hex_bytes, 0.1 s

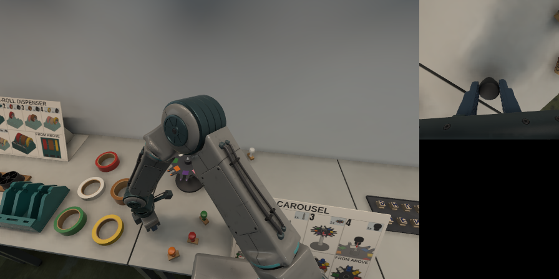R -217 769 309, 0 100 0, 55 0 -83, 30. Base. Camera 813, 0 71 70, 100 0 0

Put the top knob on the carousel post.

89C7BE73E8028016E3FFF800800800
